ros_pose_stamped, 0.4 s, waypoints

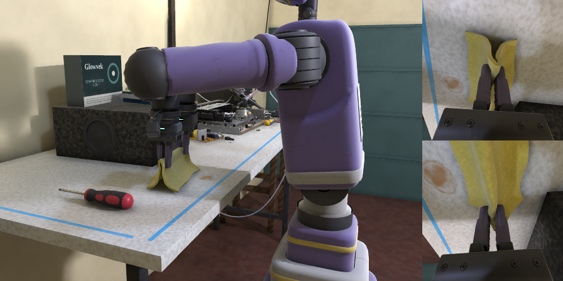R 371 -25 61, 3 0 -100, 99 14 3, 7. L 352 102 61, 3 1 -100, 99 15 3, 5. Camera -62 814 298, 38 -90 -22, -92 -39 0
right_pose: {position: {x: 0.3708, y: -0.0249, z: 0.0612}, orientation: {x: 0.655, y: 0.756, z: 0.009, w: 0.012}}
right_gripper: {position: 0.0070}
left_pose: {position: {x: 0.3515, y: 0.1021, z: 0.0614}, orientation: {x: 0.653, y: 0.757, z: 0.011, w: 0.008}}
left_gripper: {position: 0.0051}

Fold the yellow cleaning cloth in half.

right_pose: {position: {x: 0.3817, y: -0.0232, z: 0.0772}, orientation: {x: 0.654, y: 0.755, z: 0.032, w: 0.032}}
right_gripper: {position: 0.0058}
left_pose: {position: {x: 0.3632, y: 0.1045, z: 0.0761}, orientation: {x: 0.652, y: 0.757, z: 0.031, w: 0.027}}
left_gripper: {position: 0.0043}
